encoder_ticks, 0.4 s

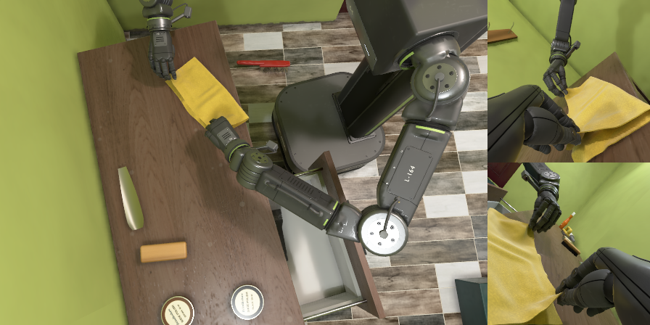R joints 96 31 -135 69 -157 -45 -117, 592 -87 837, 8 47 -88, 16 86 48, 0, tips 12 37 105, 19 43 106, 3 41 106, -11 39 102, -24 39 92. L joints 59 56 -75 105 112 -28 -48, 504 96 838, 16 -40 -90, -32 84 -43, 0, tips 12 -34 106, 16 -43 105, 4 -41 106, -11 -38 103, -24 -39 92. Torso joints 638. Camera 528 391 1719, -7 -21 -98, -96 27 1
3143,2396,515,2831,263,1531,721,0,12,37,105,19,43,106,3,41,106,-11,39,102,-24,39,92,2715,2683,1189,3240,3322,1728,1498,0,12,-34,106,16,-43,105,4,-41,106,-11,-38,103,-24,-39,92,638

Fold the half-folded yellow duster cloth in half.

3104,2366,526,2765,266,1505,712,0,15,56,98,16,31,101,4,35,103,-11,39,102,-23,39,92,2688,2667,1209,3197,3351,1712,1442,1,14,-56,98,16,-31,101,4,-35,103,-11,-39,103,-23,-39,92,638
